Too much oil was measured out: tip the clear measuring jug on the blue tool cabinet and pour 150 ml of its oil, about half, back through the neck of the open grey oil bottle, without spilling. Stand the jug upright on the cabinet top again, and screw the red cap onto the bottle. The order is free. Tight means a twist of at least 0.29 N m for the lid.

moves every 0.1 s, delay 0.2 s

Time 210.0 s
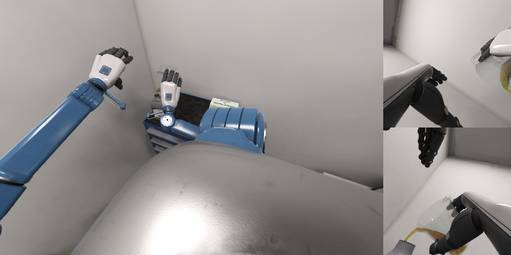C549 R463608434496519598512403519112t530501679i529640679m496629684r470621675l451605659e568650333 L410581414484550585459575448136t521515675i530351677m506351678r482350673l460353646e379585240

hold
R501498498500499501500
R501499498499500503500
R502501498498500505500
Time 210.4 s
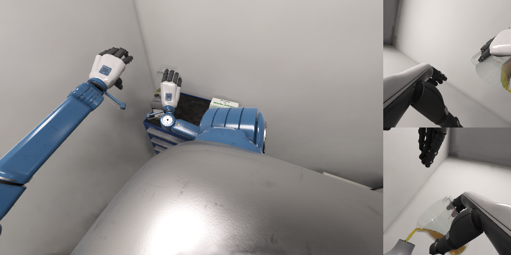C549 R463608434495519598512403519112t530501679i529640679m496629684r470621675l451605659e568650333 L410581414484550585459575448136t521515675i530351677m506351678r482350673l460353646e379585240

R502502499498500507500
R502501499498500508500
R503501499498500507500
R503501499497500507500
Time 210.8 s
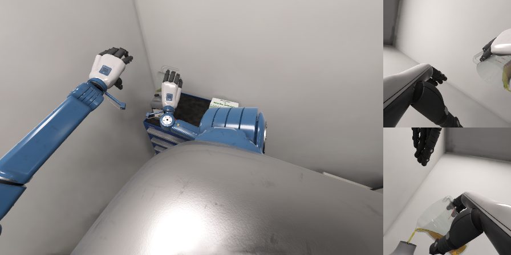C549 R463609434493521597521405522112t530501679i529640679m496629684r470621675l451605659e565652331 L410581414484550585459575448136t521515675i530351677m506351678r482350673l460353646e379585240

R503501499497500507500
R503500499497500508500
R503499499497500507500e491504499
R503498499498501507500
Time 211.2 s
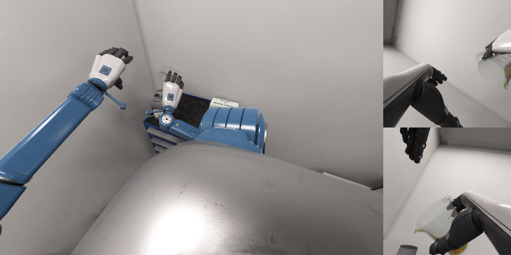C549 R464611434490525596531409527112t530501679i529640679m496629684r470621675l451605659e563655328 L410581414484550585459575448136t521515675i530351677m506351678r482350673l460353646e379585240

R503497499498501506500
R503498499498500505500
R502497498499500503500
hold
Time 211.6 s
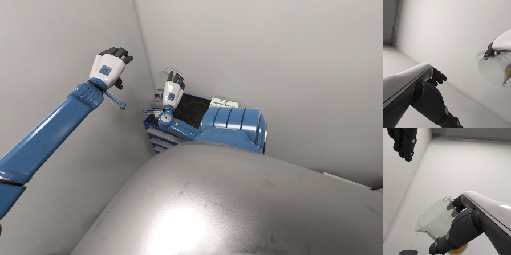C549 R465611435488527595539413530112t530501679i529640679m496629684r470621675l451605659e560656326 L411581414484550585459575448136t521515675i530351677m506351678r482350673l460353646e379585240

hold
hold
hold
hold
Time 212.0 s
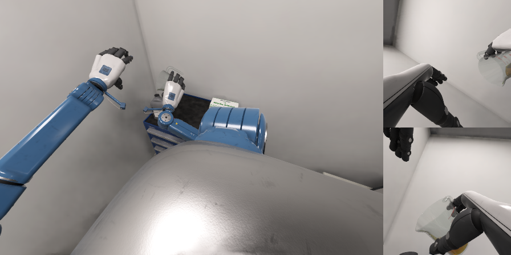C549 R465611434488528595540414530112t530501679i529640679m496629684r470621675l451605659e560657326 L411581414484550585459575448136t521515675i530351677m506351678r482350673l460353646e379585240

hold
hold
hold
R504498499500500502500
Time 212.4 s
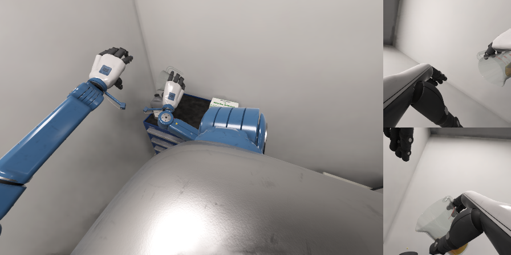C549 R465611434488528595540414530112t530501679i529640679m496629684r470621675l451605659e560657326 L411581414484550585459575448136t521515675i530351677m506351678r482350673l460353646e379585240

R508498501499500503500
R513499503498500505500
R518500505498500507500e505498498
R522501507497500510500e506499495
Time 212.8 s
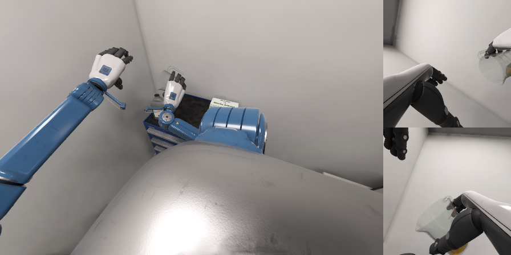C549 R467611436487529595544416532112t530501679i529640679m496629684r470621675l451605659e561657325 L411581414484550585459575448136t521515675i530351677m506351678r482350673l460353646e379585240

R525501508495500513500e504501492
R526503508494501515500e501503490
R524505507494501516500
R521507507494501517500
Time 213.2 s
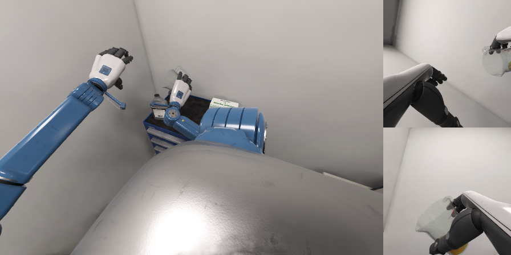C549 R477613439481532593558428537112t529501679i529640679m496629684r470621675l451605659e564657321 L410581414484550585459575448136t521515675i530351677m506351678r482350673l460353646e379585240

R519510508494502517500
R517517512494503517500e487508491
R515523516494503517500e485508494
R513530521494504517500e480509495
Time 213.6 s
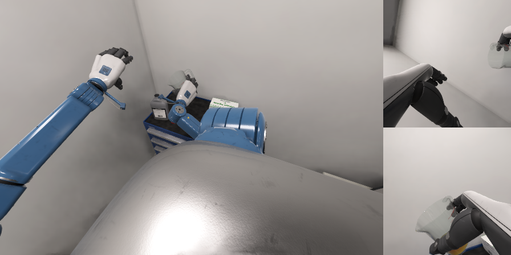C549 R484618444473534590574448542112t529501679i529640679m496629684r470621675l451605659e562659315 L410581414484550585459575448136t521515675i530351677m506351678r482350673l460353646e379585240

R511535525495505517500e476509497
R509538526495506516500e474508499
R509539525495505515500e474508501
R507538521495505513500e477507501
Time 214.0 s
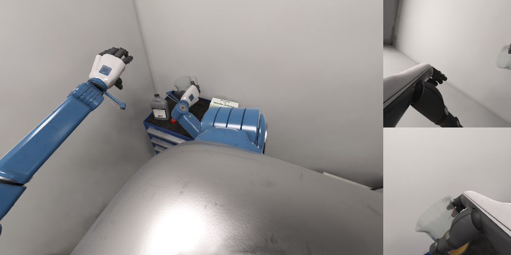C549 R489633454469534589587472541112t529501679i529640679m496629684r470621675l451605659e554662313 L410581414484550585459575448136t521515675i530351677m506351678r482350673l460353646e379585240

R506536517496504510500e481505501
R504531511497503506500e486503501
R503527505498502503500e490503499
R501521501e493502498
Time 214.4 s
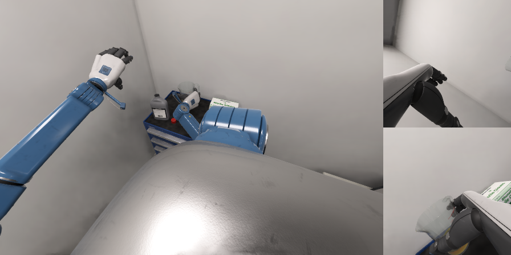C550 R491649463468534589592488538112t529501679i529640679m496629684r470621675l451605659e548664312 L410581414484550585459575448136t521515675i530351677m506351678r482350673l460353646e379585240

R500516499e495501499
R500511498500500500500e497501500
R501508498e497501501
R501503498e497500502
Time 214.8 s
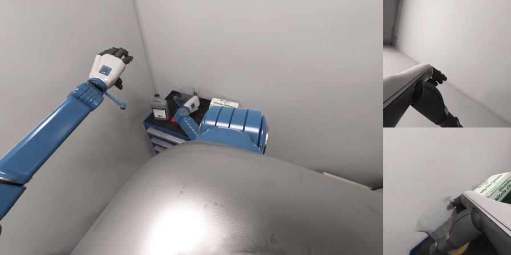C549 R491657463468534589592489537112t529501679i529640679m496629684r470621675l451605659e547665310 L410581414484550585459575448136t521515675i530351677m506351678r482350673l460353646e379585240

R500500498e497500503
Re497500503
R500500499
hold
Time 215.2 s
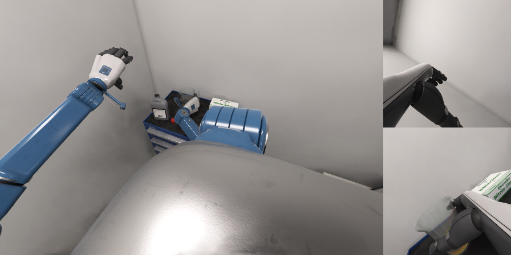C549 R491658463468534589592489537112t530501679i529641679m496629684r470621675l451604659e547665310 L410581414484550585459575448136t521515675i530351677m506351678r482350673l460353646e379585241

hold
Rt490485497i501504499m509513494r512522498l508532493
Rt488483495i501505498m510518492r514525498l515547483
R501500499t488481495m509517492r512527496l512543483
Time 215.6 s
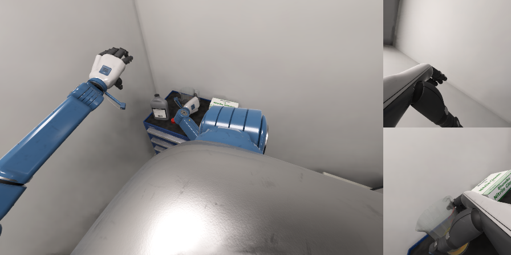C549 R491658464468534588592489537115t528501679i530642679m498632683r473625675l453610659e547665310 L410581414484550585459575448136t521515675i530351677m506351678r482350673l460353646e379585241

Rt498493498i500502499m505509496r503508498l504514493
R501498498t502502501i499500500m502501500r499499500l498500501
R501497497t503505502m500499501r498496501l496495503
R502495494m499498502
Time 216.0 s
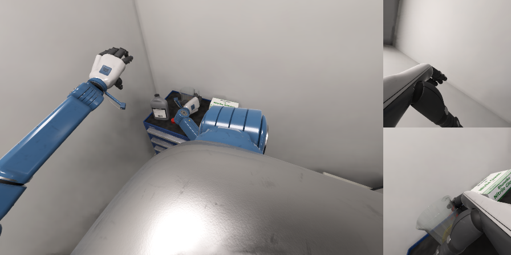C549 R491659463469534589592489537136t519485675i530646677m508648676r484647672l463648645e547665310 L411581414484550585459575448136t521515675i530351677m506351678r482350673l460353646e379585240

R504492490m498498501l498499501
R506488484
R508485478m499499500e512498492
R510481473e528492498
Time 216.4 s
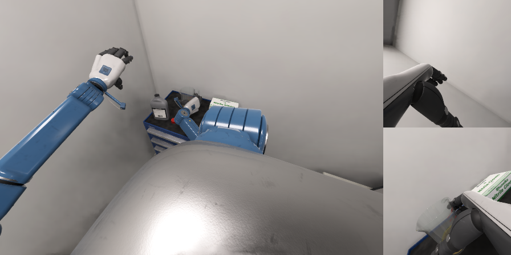C550 R492656460468534589592489537135t521488676i529645678m506645678r483646672l460642649e548665307 L410581414484550585459575448136t521515675i530351677m506351678r482350673l460353646e379585240

R511479471499499500500e532491498
R509483476e522494496
R504491487
hold
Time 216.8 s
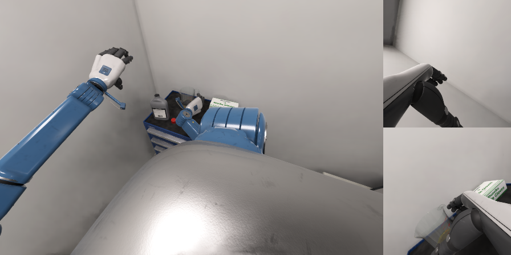C549 R496649449468535588592490537135t521489676i529645678m506645677r483645672l460643648e559663304 L410581414484550585459575448136t521515675i530351677m506351678r482350673l460353646e378585241

hold
hold
hold
R504494486498498497500t501502500i500497500m500497500r500498500l500498501
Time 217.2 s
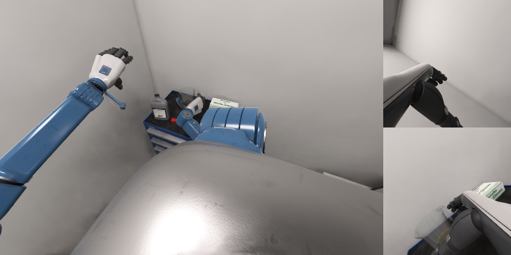C549 R496649449468535588592489538135t521489676i529645678m506645677r483645672l460643648e559663303 L410581414484550585459575448136t521515675i530351677m506351678r482350673l460353646e379585240

R506490474496496494500t501505500i500493500m500494500r500494500l500496502e521493493
R506490469493493492500t500508500i500491500m500491500r500491500l500494503
R504494472490492490500t500509500i500491500m500490500r500490500l500493503
R502499474488491489500t500510500i501491500m500489500r500490500l500492503
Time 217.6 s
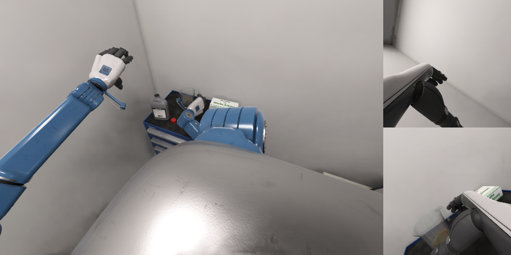C549 R498647440466543584589485543122t522494677i529637678m506639677r483639672l461638651e567660300 L410581414484550585459575448136t521515675i530351677m506351678r482350673l460353646e379585241

R500501475488490489500t500510500i501490500m500489500r500490500l500491503e529484509
R499501476488490488500t500511500i500489500m500489500r500489500l500493502e529482513
R497501477487490488500t500511500i500489500m500490500r500489500l500492501e524483517
R494501478487490488500t500511500i500489500m500490500r499489500l500491500e517486521
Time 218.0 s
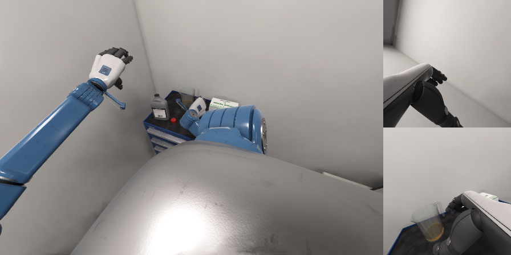C549 R498648430465561571580480557096t522507677i530624678m506624677r483626672l461627655e578654302 L410581414484550585459575448136t521515675i530351677m506351678r482350673l460353646e379585241

R490502479487489488500t500510500i500490500m500490500r499490500l500491500e512488525
R486503481487489488500t500510500i500495500m500490500r500495500e506490530
R482503483487490488500t500503500i500495500m500496500r500495500l500494500e499492535
R479503486487490488500t500502500m500497500r500496500e493493540
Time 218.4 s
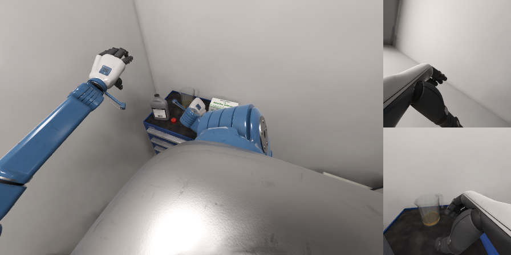C549 R494651421467578554567479571069t522521677i530612678m506611678r482613672l461616655e584649310 L410581414484550585459575448136t521515675i530351677m506351678r482350673l460353646e378585241

R478503489487490488500t500499500i500499500m500500501e488493544
R477503492487490488500t500508499i500497500m500497500
R475502496486490488500t500501500i500499500m500499500
R473501499486490488500t500502500i500499500m500499500
